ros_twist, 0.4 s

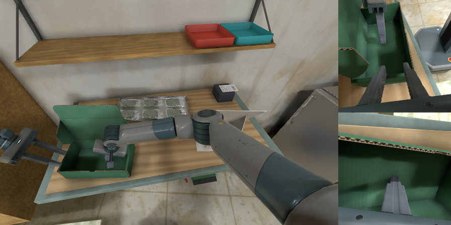R 480 303 848, 11 38 -92, -5 92 38, 0. L 437 466 945, 2 -64 -76, -100 -2 -1, 40. Base. Head 0 46. Camera 133 3 1541, 69 0 -72, 0 -100 0

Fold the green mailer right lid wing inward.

right_twist: {linear: {x: 0.001, y: 0.000, z: 0.012}, angular: {x: 0.01, y: 0.00, z: -0.01}}
right_gripper: {position: 0.000}
left_twist: {linear: {x: -0.001, y: 0.001, z: -0.029}, angular: {x: 0.00, y: 0.00, z: 0.00}}
left_gripper: {position: 0.040}
cmd_vel: {linear: {x: 0.000, y: 0.000}, angular: {z: 0.000}}
head: {pan: 0.00, tilt: 0.00}
